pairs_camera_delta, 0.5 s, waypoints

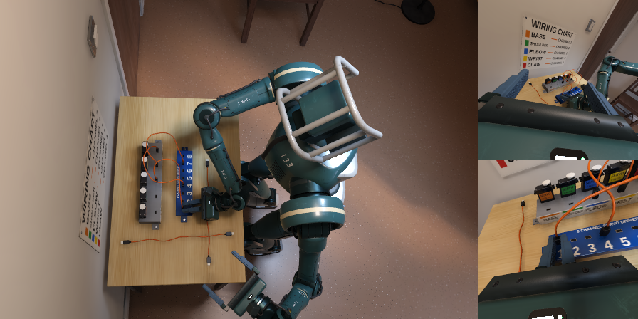R -189 171 1489, -91 18 37, -4 -93 35, 12. L -50 311 1169, -75 -61 25, 66 -71 25, 110. Base. Camera 1505, 13 -35 -93

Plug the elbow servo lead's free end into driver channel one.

R: position x=-1 y=+4 z=+10 rotation rx=+0.1 ry=+0.9 rz=-0.5 grip=-12 | L: position x=-1 y=+0 z=+0 rotation rx=+0.0 ry=+0.1 rz=+0.0 | base forward=+0 left=+0 turn_left=+0.0
